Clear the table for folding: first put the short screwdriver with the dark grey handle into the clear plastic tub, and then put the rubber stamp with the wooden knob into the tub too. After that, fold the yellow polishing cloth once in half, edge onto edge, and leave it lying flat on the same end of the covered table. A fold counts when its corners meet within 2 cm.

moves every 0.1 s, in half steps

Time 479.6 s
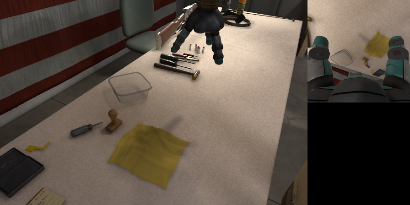C537 R535570414500600500450500414133t500420620i570540620m430540620e601485334

hold
R489504496t500504500i497498500m503498500
R471512492t500507500i494496500m506496500
R445522488501498502500t500510500i491495500m509495500
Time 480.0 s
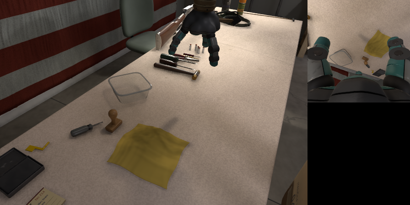C537 R531572413500600500450500414130t500425620i565538620m435538620e599486335

R421532483502498503500t500511499i491495499m509495499
R406538477501498504500t500511499i491495499m509495499
R402538475501498504500t500511499i491495499m509495499
R400540477501496504500t500511500i491495500m509495500
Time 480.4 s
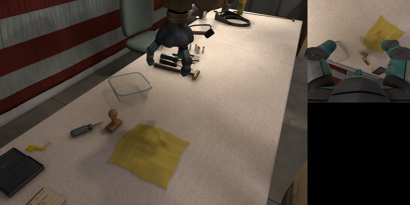C537 R511580408498600501451500413105t500438619i555532619m445532619e589491338

R402540478502496506500t500511500i490494500m510494500
R402540478t500512500i489494500m511494500
R402538475502498503500t500512500i490494500m510494500
R400540477504498505500t500512500i490494500m510494500
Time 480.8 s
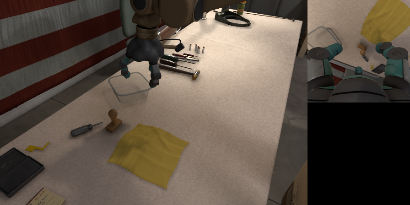C537 R490589403495600503453500412079t500451619i544525620m456525620e576499342

R400540477502498506500t500503500i497498500m503498500
R403540477501498504500t500507499i490494498m510494498
R403542477501496504500t500501500i499499500m501499500
R404546478502496506500t500504500i497498500m503498500
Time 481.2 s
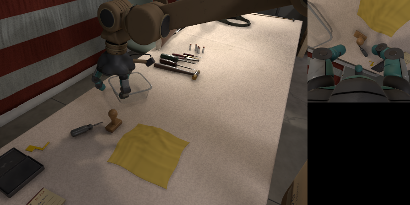C537 R468598398492600504455500411066t500457619i538522619m462522619e563511343

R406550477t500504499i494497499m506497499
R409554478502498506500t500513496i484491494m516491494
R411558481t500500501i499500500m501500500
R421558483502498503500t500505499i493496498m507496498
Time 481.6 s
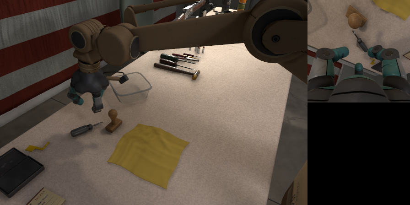C537 R449610394490599505456500410050t500463618i530517617m470517617e550529344

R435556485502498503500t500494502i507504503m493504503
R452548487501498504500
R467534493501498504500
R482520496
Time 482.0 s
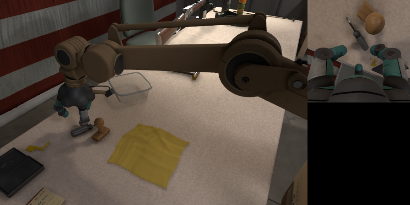C537 R439620391488599506458500409060t500459619i535520619m465520619e543547343

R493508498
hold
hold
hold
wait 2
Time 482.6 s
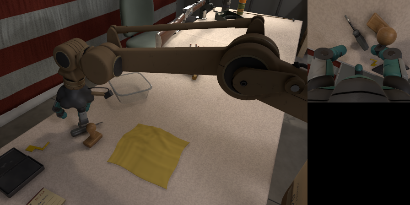C537 R438620391487599506458500409062t500459619i536521620m464521620e543548343

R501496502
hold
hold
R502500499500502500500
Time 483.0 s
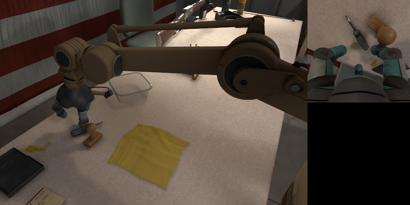C537 R439620391487599506457500410062t500459619i536521620m464521620e543548343

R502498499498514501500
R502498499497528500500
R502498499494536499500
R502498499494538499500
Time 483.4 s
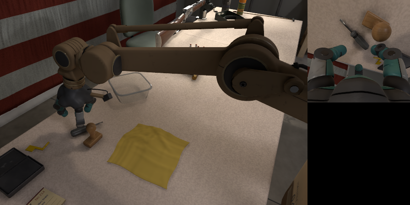C537 R439620391489599505439498420062t500459619i536521620m464521620e543549343

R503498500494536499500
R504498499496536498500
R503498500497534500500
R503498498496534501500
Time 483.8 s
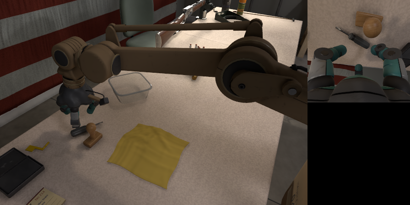C537 R439619391491599505421496439062t500459619i536521620m464521620e542550343

R506502498496534501500
R509506498496534498500
R508508497496534498500
R508512497494534499500
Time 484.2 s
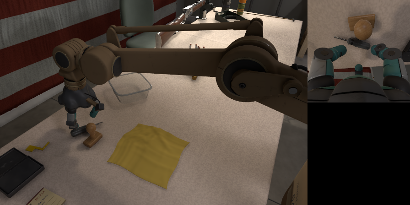C537 R441621390492600504408495462062t500459619i536521620m464521620e542549343

R506514498496530501500
R506518498497522500500
R503528498499512498500
R502538499500504500500
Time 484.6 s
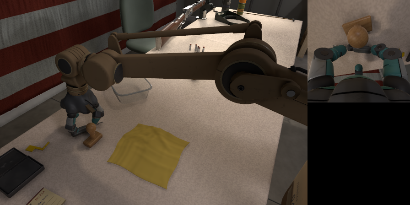C537 R442626390493600503403494475062t500459619i536521620m464521620e542551344

R500540500
R502532499
R500518500
hold
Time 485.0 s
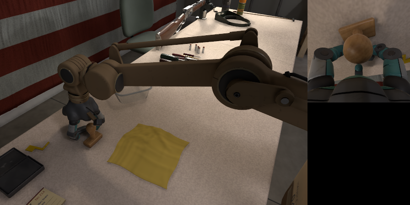C537 R442632390493600504403494475062t500459619i536521620m464521620e542554344

hold
hold
R502502499
R502506499
R500508500
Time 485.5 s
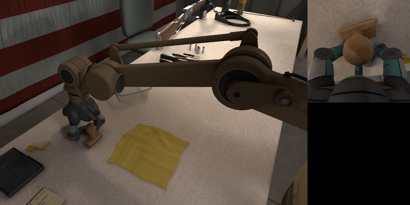C537 R442633390493600504403494475062t500459619i536521620m464521620e542555344

R501510502
R501512502
R500512500
R500498500
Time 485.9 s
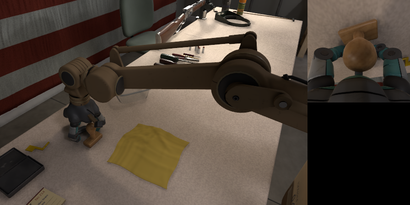C537 R442634390493600504403494475061t500459619i536521620m464521620e541557344

Rt500499501
hold
hold
hold
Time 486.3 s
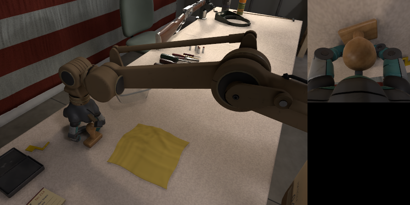C537 R442634390493600504403494475062t500459620i536521620m464521620e541556344

hold
R499500498t500502500i498499500m502499500
R498500497t500505500i496497500m504497500
R496500495498502501500
R498500497500502503500t500505500i496497500m505497500
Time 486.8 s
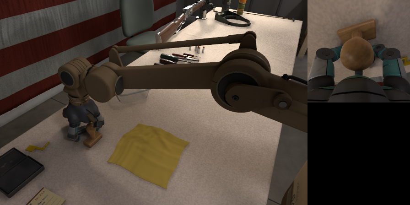C537 R441634390493600503403494476056t500462620i533519620m467519620e541556344

R496500498501504502500t500505500i495497500m505497500
R496502498t500505500
R498502497500502500500t500505500i495497500m505497500
R498502497498504501500t500506500i495497500m505497500
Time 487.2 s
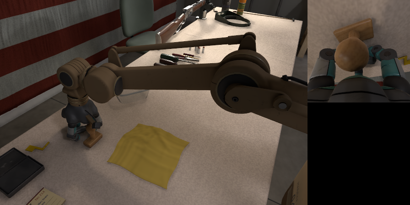C537 R441634389493600504403494478046t500467620i529517620m471517620e541556344

R495502497500504503500i495497500m505497500
Rt500505500i495497500m505497500
R499502498500502503500t500499500i495497500m502499500
Rt500503498i495497497m505497497
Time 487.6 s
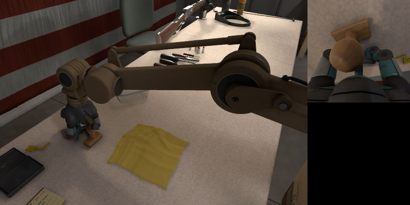C537 R440634389492600504402492480036t500471620i524514620m475515621e541556343

Rt500507496i492495494m510494493
R500502500500500500500t500511494i489494491m514492490
R500500500t500509495i491495493m512493492
Ri494497497
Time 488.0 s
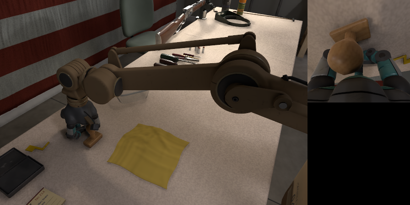C537 R440635389491600504402492480028t500474618i517510615m477513619e541556343

Ri497498498
Rt500507497
R500496500i497498498m512492492
R500480500
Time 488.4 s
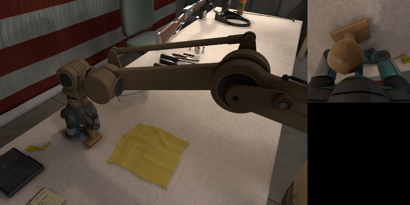C537 R440634389491600504402492480027t500474618i517510615m477513619e541556343

R502460499
R503432500
R502412503
R510408520t500507496m512491491
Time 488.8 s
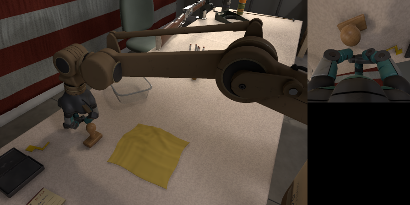C537 R440621389491600504402492480027t500474618i517510616m477513619e542548343

R521416537501498502500i497498498m512491491
R534440562502496503500m512491491
R544468579505494503500t500507497m512491492
R549488589505492503500m512491492
